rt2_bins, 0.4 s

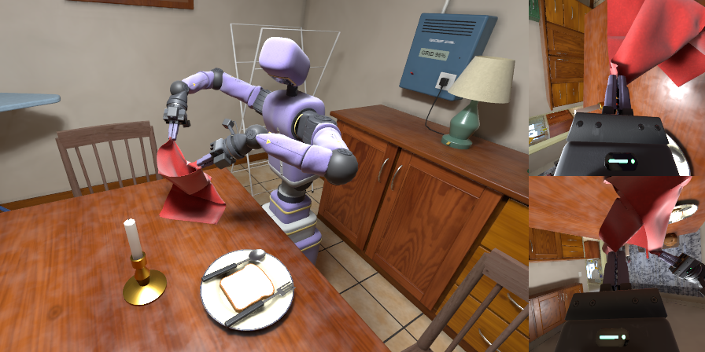R 443 -121 227, 37 63 -68, -86 51 0, 2. L 415 94 226, 66 -52 -54, -64 0 -77, 2. Camera 623 753 596, -46 -73 -51, -86 50 6

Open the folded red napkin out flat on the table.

0 126 116 149 141 119 126 255 132 138 148 160 84 108 255
